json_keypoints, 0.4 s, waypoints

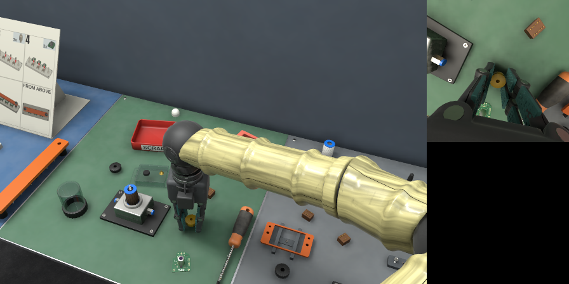R 715 -216 848, 0 0 -100, 0 -100 0, 24. Camera 156 -339 1613, 72 9 -68, 12 -99 -1
{"arm": {"points": [714.2, -216.2, 968.4, 714.4, -193.9, 848.5, 714.6, -237.8, 848.3]}}

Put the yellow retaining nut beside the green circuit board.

{"arm": {"points": [714.6, -215.8, 960.0, 714.9, -205.2, 840.1, 715.0, -225.5, 840.0]}}
